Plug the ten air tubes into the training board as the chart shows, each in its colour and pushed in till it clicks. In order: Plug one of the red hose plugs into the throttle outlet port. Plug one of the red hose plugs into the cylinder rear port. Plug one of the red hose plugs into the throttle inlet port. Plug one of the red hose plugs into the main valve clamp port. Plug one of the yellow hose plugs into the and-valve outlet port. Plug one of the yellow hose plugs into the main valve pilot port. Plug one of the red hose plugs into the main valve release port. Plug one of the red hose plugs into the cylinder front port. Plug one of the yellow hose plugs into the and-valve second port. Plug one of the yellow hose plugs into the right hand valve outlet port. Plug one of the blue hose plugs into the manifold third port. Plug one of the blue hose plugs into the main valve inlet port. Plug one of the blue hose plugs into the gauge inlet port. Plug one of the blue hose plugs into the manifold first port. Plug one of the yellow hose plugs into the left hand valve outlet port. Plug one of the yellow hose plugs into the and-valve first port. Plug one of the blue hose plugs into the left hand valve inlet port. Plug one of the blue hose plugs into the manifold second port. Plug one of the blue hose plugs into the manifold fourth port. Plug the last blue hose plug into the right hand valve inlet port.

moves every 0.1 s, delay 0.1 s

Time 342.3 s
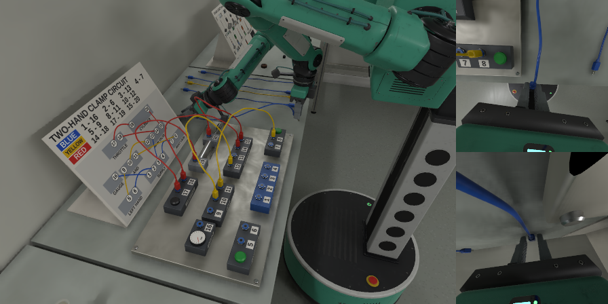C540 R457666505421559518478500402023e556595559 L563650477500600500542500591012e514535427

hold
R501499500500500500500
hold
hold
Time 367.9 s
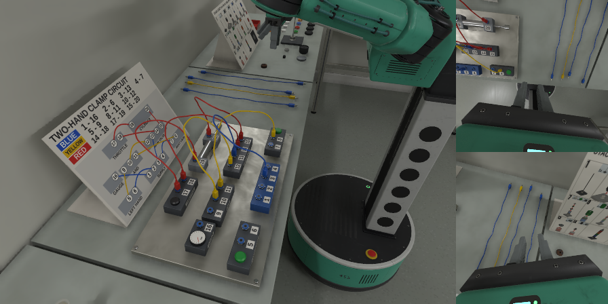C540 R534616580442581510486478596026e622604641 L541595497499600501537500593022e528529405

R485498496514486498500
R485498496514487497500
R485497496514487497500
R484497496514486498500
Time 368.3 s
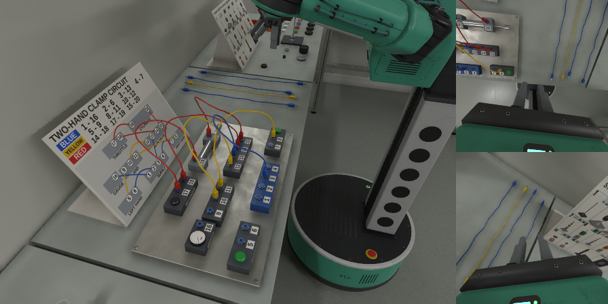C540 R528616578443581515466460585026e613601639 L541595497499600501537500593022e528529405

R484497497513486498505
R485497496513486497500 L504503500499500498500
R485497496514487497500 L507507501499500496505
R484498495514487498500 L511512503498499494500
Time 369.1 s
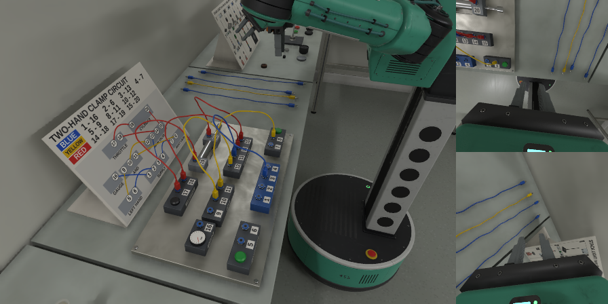C540 R513614576441578523435438544031e601594635 L547604499514599495535499594027e524534412

R485496495514487498500 L515518506497500491500
R484497495514487497500 L513517505498500492500
R484498495514486497504 L513517505498499492504
R484497495514486498500 L513517506497499491500e494514514
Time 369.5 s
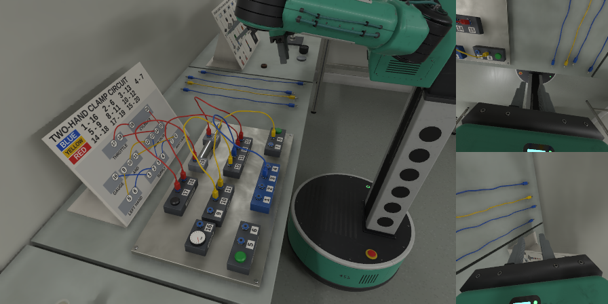C540 R506614574439575527427434517032e595590632 L553611502526596492535499594031e521541417

R485496496513487498500 L512518506497499491500
R485496496513486498500 L512518506497499491500
R485498496514486497500 L512518506497499491500
R484497496514486498500 L511518507497499491500
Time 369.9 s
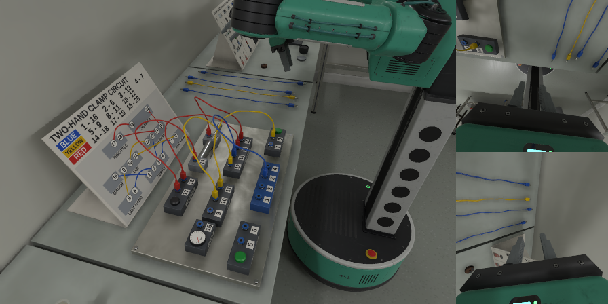C540 R500613572436571529424436489035e590585630 L557619505539591487533499594031e519547423

R484497496513487498500e490486495 L511518507497499492500
R485496496513487498500e490486494 L511518507497499492500
R485496496514486497500 L511518507497499492504
R484497495514486497500 L511519508497500491500
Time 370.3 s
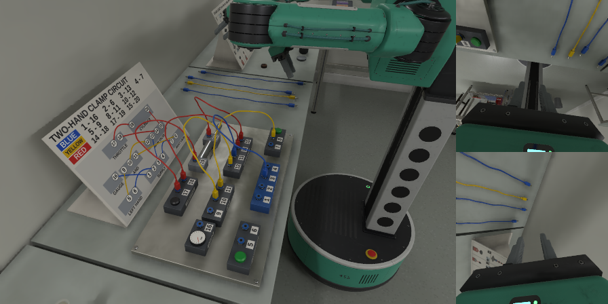C540 R493612571433568530426444462035e586580628 L562627508550585484532499595035e517555429

R484498495514486498504 L509519508497499491500
R484497495514486498500 L508519508498499491500
R484496496513486497500 L508518508498499492500
R484495495513486497500 L508518509497499492500
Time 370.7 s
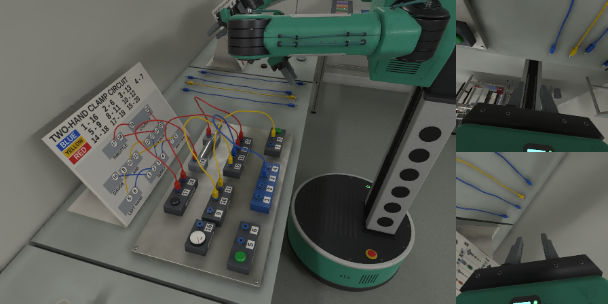C540 R485611569430565529434457438039e583576625 L565635511561577481531499595035e517565434

R484497495514486498500 L507518510497499492504
R485497495514486498500 L506518510497499492500e502522516
R485497495514487498500 L505518510498500492500e502520516
R485496495513487498500 L505518511498500493500
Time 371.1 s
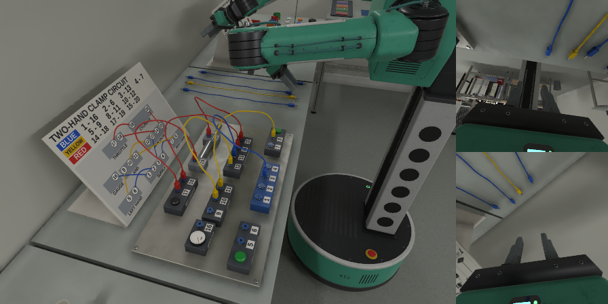C540 R478610567426562528447474419039e580571622 L567643516570569479530500595039e517574441

R484498495513486497500 L506519510498499494500
R484496495514486497500 L506519511498499495500
R486498495513487498500e492488491 L506519510498499495500
R488498496511489499500 L505516508499500495504
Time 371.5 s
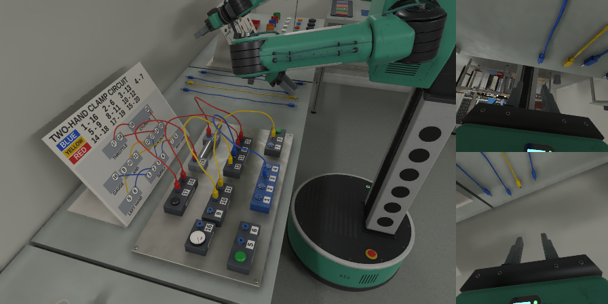C540 R471610566424560525464493407039e577567619 L569651521575561477529500596039e519583447

R492498497508492499500 L503512505499500497500
R497499497504495499500 L503507502499500499497
R499498499 L501501501
R501499500500500500500
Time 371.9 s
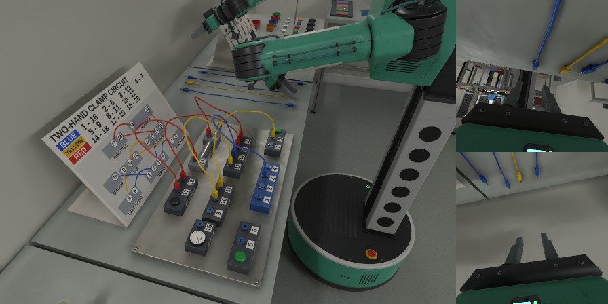C540 R469609565422559523472500404039e576565618 L570654522577559476529500596043e520586450

hold
R501499499
hold
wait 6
L500501499501500500483
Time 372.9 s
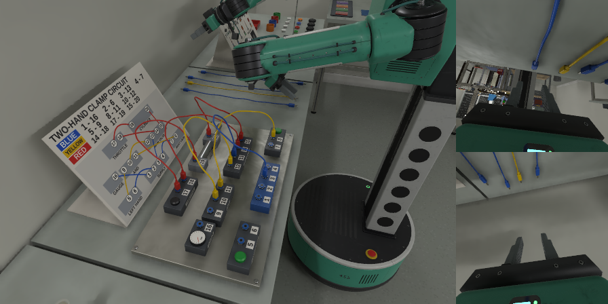C540 R469610565422559523471500404039e576565618 L570654522577559476529500596040e520586450

L500504499
L500507499
L500509499
L500511498
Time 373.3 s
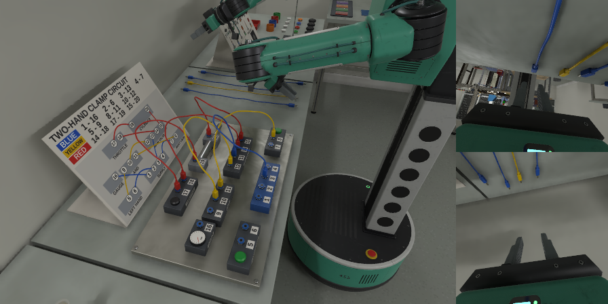C540 R469610565422559523471500404039e576565618 L569657522577559477529500596023e521588450

L501512498500501500500
L501513499
R502498500 L500512500
L500510499500500500500
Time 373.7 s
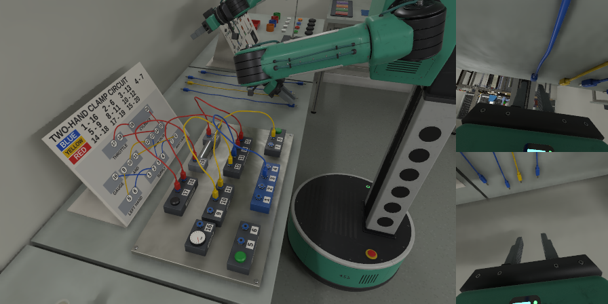C540 R469609565422559523471500404039e576565618 L569663522577559476530500595023e522591451

L501508499
L501506499
L501503500
hold
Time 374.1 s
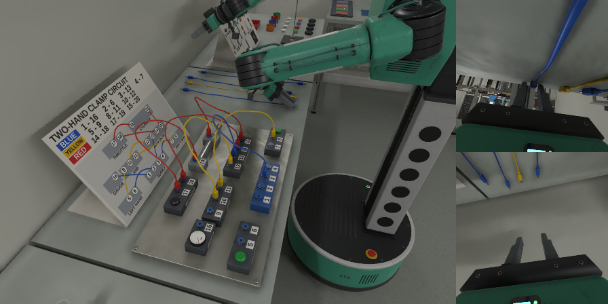C540 R469609565422559523471500404039e576565619 L569666522577559476530500595023e523593451

hold
hold
L500499499500500500477
hold
hold
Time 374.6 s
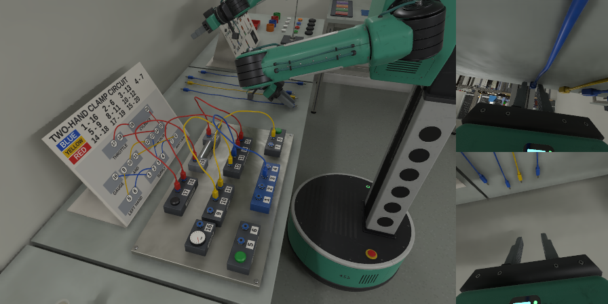C540 R469609565422559523471500404039e576565619 L569666522577559476530500595012e523593451

hold
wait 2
L503491499501500503500
L504483499503501506500e494482497
R501499499 L504479498504501510500e492473495
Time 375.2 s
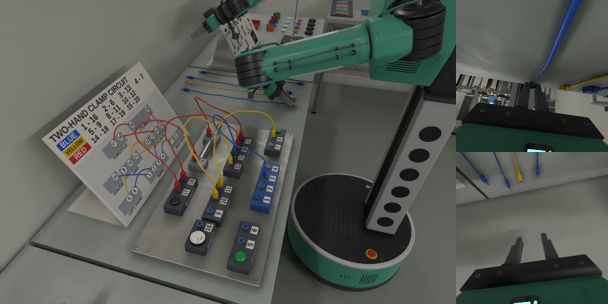C540 R469609565422559523471500404039e576565619 L570662522575562477530499595012e521589450

L505480496505502513500
L505483496506502515500
R501501499500500500505 L503488495506502515500
R501507497 L502491494506502515500
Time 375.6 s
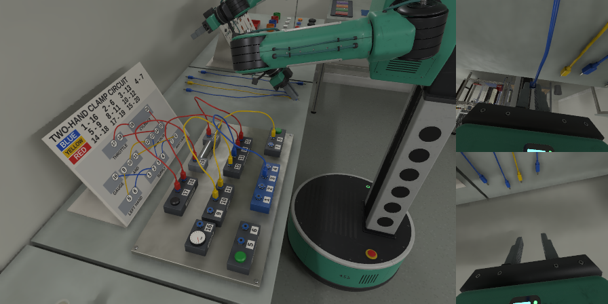C540 R469610565422559523471500404042e576565618 L571656520560578481533498594012e518577447

R500516494500501500500 L502492492506502515500
R500528490500502500500 L502492492506502515500
R500536488500502500500 L501493491506502515500e498473498
R500540487500502500500 L500494490506502515500
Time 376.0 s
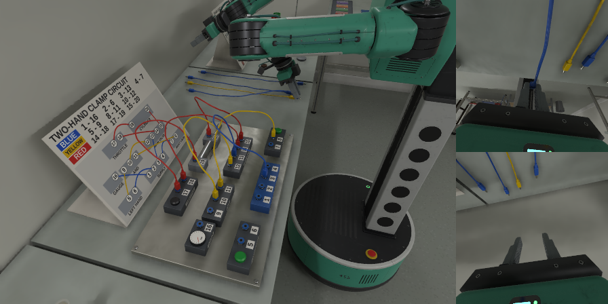C540 R469620562423559525469500405044e574571615 L571653517541590486536498593012e517567446

R499540488500503500500 L499495489506502515500
R500540487 L498496488505502516500
R500541487500502500500 L498497486505502516500
R501541488500502501500 L497498486506502516500
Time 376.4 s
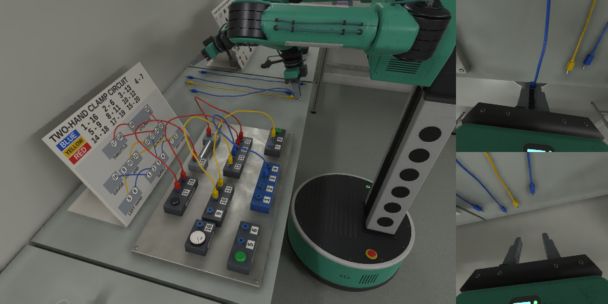C540 R468638557424559527466500406044e571582608 L570652512519598493539499592012e517557445

R501539488501503501500 L496498486506502515500
R501532490 L496499487504501512500
R500523491500501500500 L497499490503501509500e501492499
R501512495e497505491 Le500495500
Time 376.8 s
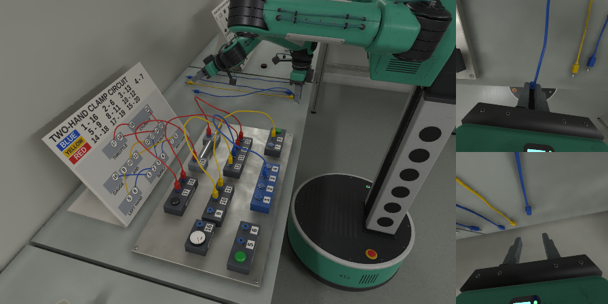C540 R468652552425559530463500407044e569591601 L568651507501600500541500591012e517552444

hold
hold
L501500499
R501499500500500500479
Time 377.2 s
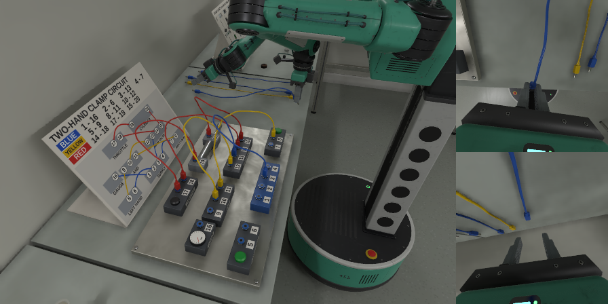C540 R468653552425559530463500407044e569590600 L568651507500600500542500591012e517551444

R500501501500501500500
R500504501500502500500
R500508502500502500500
R500510502500502500500
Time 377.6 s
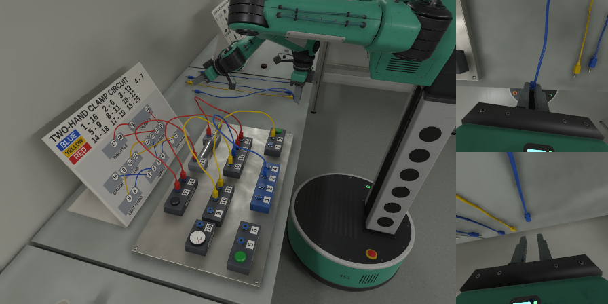C540 R467655552425559531461500408023e569592599 L568651507500600500542500591012e517552444

R500511501500502500500
R501512500
R501513500500501500500
R501513500
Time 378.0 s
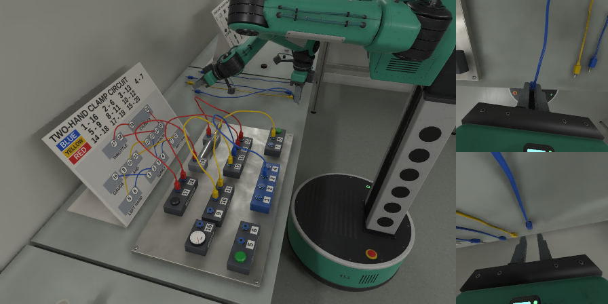C540 R467661553426559533459500409023e569595597 L568651507500600500542500591012e517552444

R501510500
R501508500
R501506499
R501504500
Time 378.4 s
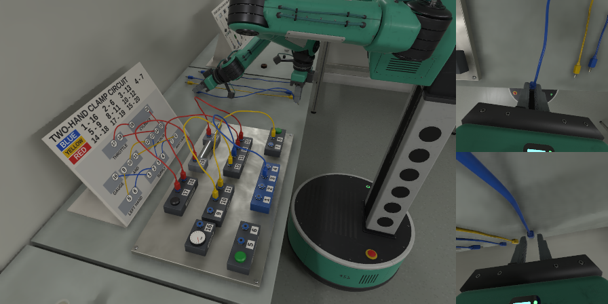C540 R467665553426559533459500409023e569597596 L568651507500600500542500591012e517552444

hold
hold
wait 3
R501499500500500500477
hold
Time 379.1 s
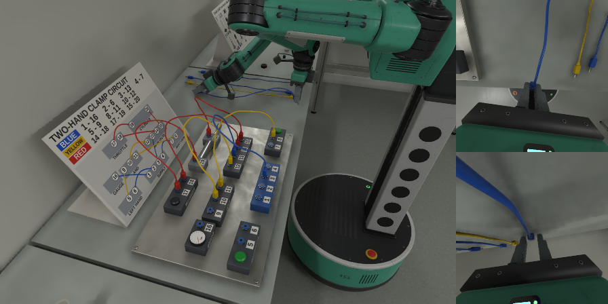C540 R467665553426559533459500409023e569597596 L568651507500600500542500591012e517552444

hold
hold
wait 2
R506489498499501500500
R511478497497503501500
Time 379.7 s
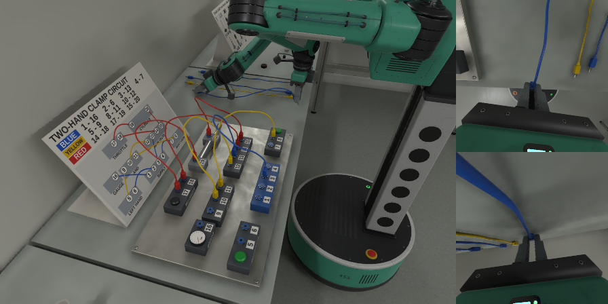C540 R467665553426559533459500409012e569597596 L568651507500600500542500591012e517552444

R515468496494506502500
R518463496492508502500 L501499500500500501500
R519460497490511503500 L498496500501500502500
R519460500488513503500e503489513 L494493500501500503500
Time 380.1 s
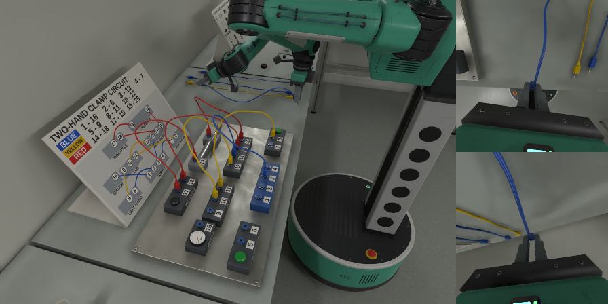C540 R474652551428560534451491413012e571593602 L568651507500600500542500591012e517551444

R518461502487514503500 L488488499502500504500
R517461503486514503500 L484485498503501504500
R517462504486514504500 L483483497503501505500
R517464505487514504500 L483483498502501505500
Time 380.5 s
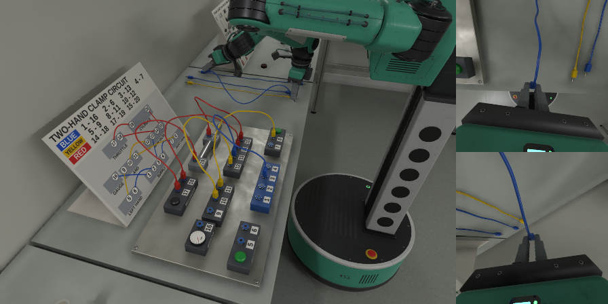C540 R481636552432564535437472428012e573589608 L563646506495600504542499591012e518546438

R517467506487514503500 L482483499502501506500e503483488
R517469507487514503500 L482484499502500506500e503484487
R516472506486514503500 L483484499503500505500e503486486
R516475505486514503500 L484483499503501505500
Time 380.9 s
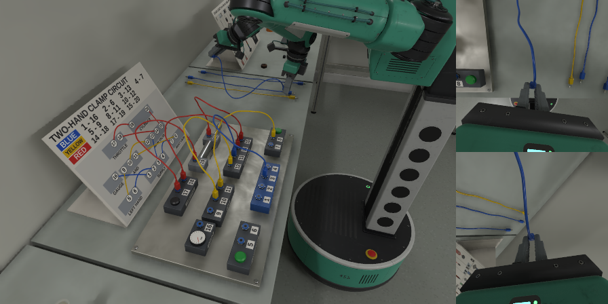C540 R488623555436568536426457449012e576588612 L555640506487599507543500590012e519539433

R516478506487514504500 L483484499503501506500
R517482506487514504500 L483485500502501506500
R516485505487514503500 L482485500502500505500
R516488504487514503500 L481485500503500505500
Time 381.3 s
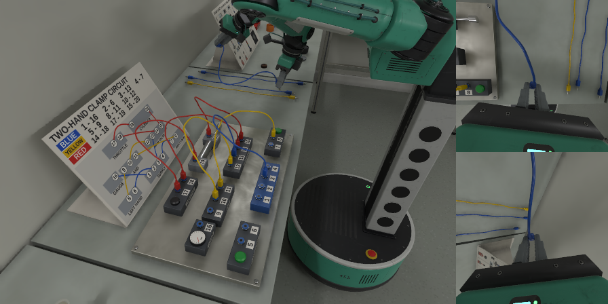C540 R494614557439571535421445474012e578590615 L548633506480597511544499590012e521535427

R516492503487514503500 L482485499503501506500
R515493502487514504500 L483485498503501506500
R515494502487514503500 L483484499502500505500e506489488
R515494502486514503500 L482484499502500505500e506489488
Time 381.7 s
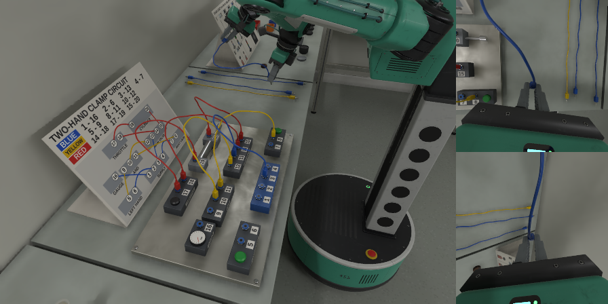C540 R500611558443575532421439502012e581594616 L540627505472595515545499589012e523531421

R515495502486514503500 L482483500502501506500
R514495502487514504500 L483484500503501506500
R514495501487514504500 L484484500503500505500
R515495501487514504500 L484484499503500505500
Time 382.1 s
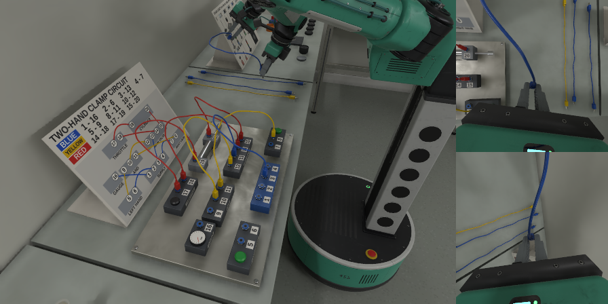C540 R506609559445578528427438529012e584599616 L532621505465592519546499589012e525528416

R515495502487513503500e507509502 L483483499503501506500
R514495502487513503500e507501506 L483483499503501506500
R514495501486514503500e506492511 L483483499502501505500
R514496501486514504500e507487515 L483483499502500505500
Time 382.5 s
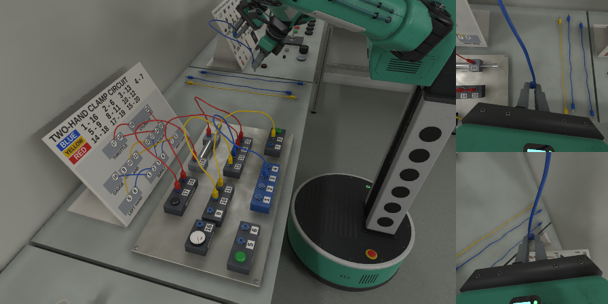C540 R511607560446581524438443554012e587600619 L525614505459588523547499588012e527525411

R514497501487514503500e507485517 L483483499503500506500
R514496501487513503500e508491513 L483483498503501506500
R514496501486513503500e509498509 L482483497502501505500
R513496501486514503500e510497510 L482484497502501505500
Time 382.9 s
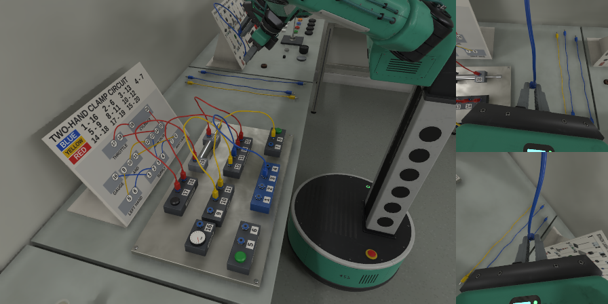C540 R517606560446582518454453575012e590597625 L517607504453584526548500588012e530523405

R513497501487514504500e509499509 L486487499502500504500
R513497501487514504500 L490490500502500504500
R514498501486513503500 L495494500
R513497501486513503500
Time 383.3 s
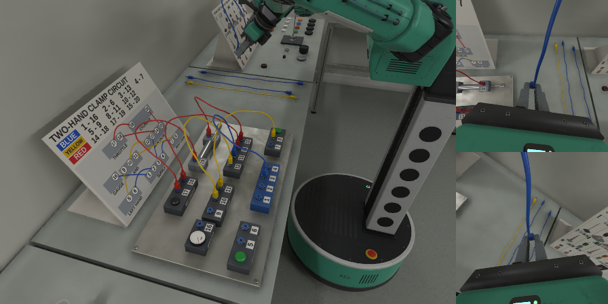C540 R522605561445583513473468591012e594598627 L511603504448581528548500588012e531523402

R513498501487514503500
R513498500487514504500
R513498500487514504500
R512498500487513503500
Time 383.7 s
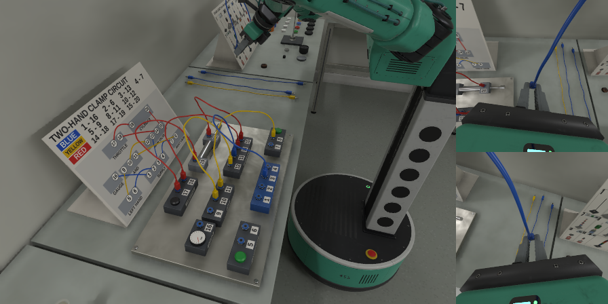C540 R527605561443582508493486599012e599604628 L511602504448580529548500588012e531523402

R510499500489511502500
R507499499492508502500
R504499499
R502500499499501501500
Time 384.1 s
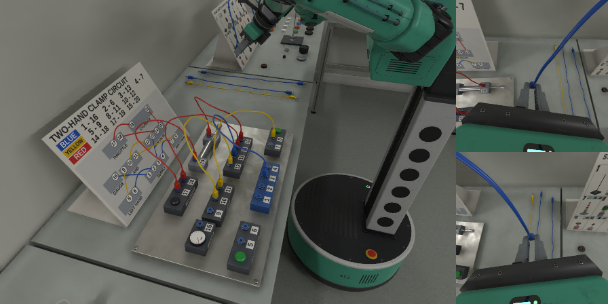C540 R530604561442581504508500600012e601608628 L511602504448580528548500588012e531523402

R501499500
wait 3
L501499500
L501499501
hold
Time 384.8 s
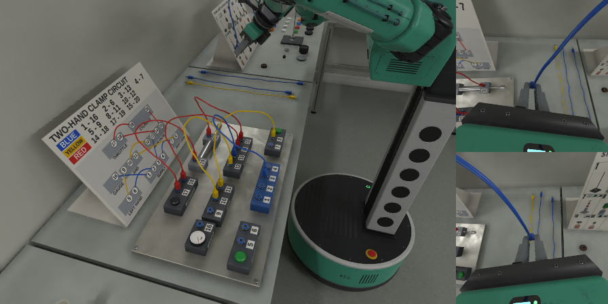C540 R531604561441581504508500600012e602608628 L511602504448580528548500588012e531523403

hold
hold
B500501500
B498506500
B496513500
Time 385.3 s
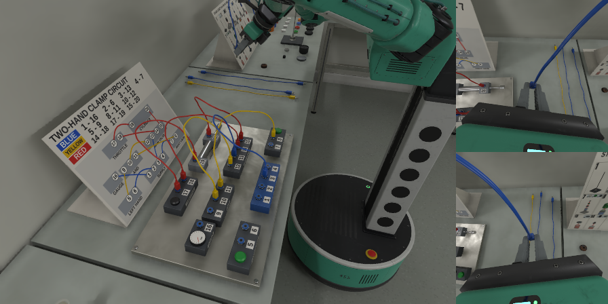C540 R531604561441581504508500600012e602608627 L511602504448580528548500588012e531523402

B493521500
B491528500
B489535500
R501499498 B488541500
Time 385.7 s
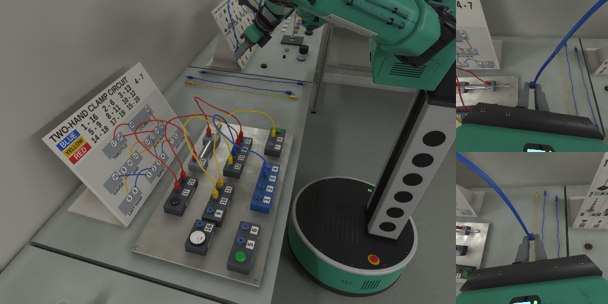C540 R531604551441581504508500600012e602608615 L511602494448580528548500588012e531523390

B486546500
B484552500
B482557501
B481561501
